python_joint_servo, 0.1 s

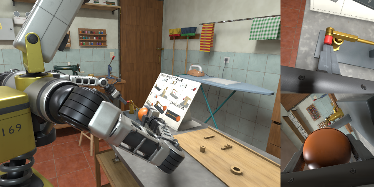R joints 46 31 -61 77 -19 21 0, 590 -23 90, 53 85 0, -27 17 -95, 79. L joints 82 38 -90 66 90 -39 -6, 680 201 90, 60 -36 -72, -52 -86 0, 0. Torso joints 380. Base. Camera -220 -601 472, 77 58 -26, 60 -80 1
right.servo_j([0.795, 0.544, -1.071, 1.337, -0.327, 0.368, -0.001])
right.gripper.move(0.079)
left.servo_j([1.426, 0.668, -1.571, 1.146, 1.570, -0.673, -0.099])
left.gripper.move(0.000)
torso.move(0.380)
base.move(0.000, 0.000, 0.000)

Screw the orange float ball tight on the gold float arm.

right.servo_j([0.796, 0.545, -1.073, 1.338, -0.326, 0.367, 0.005])
right.gripper.move(0.077)
